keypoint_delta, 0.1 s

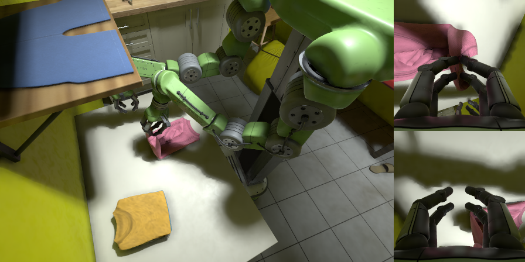R -315 685 581, 0 100 0, 94 0 34, 22, tips 18 -19 146, 18 19 147, -18 19 146, -18 -19 147. L -178 663 429, -32 93 -18, -79 -37 -48, 0, tips 18 8 144, 18 -8 142, -18 -9 143, -18 8 144. Base. Camera 792, 2 84 55, 100 -2 0

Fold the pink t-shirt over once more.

R501500500495499499503499502t500500500i500500500m500500500r500500500 L532501516502500505494497501t500475485i500532479m500534478r500464475 B500500500
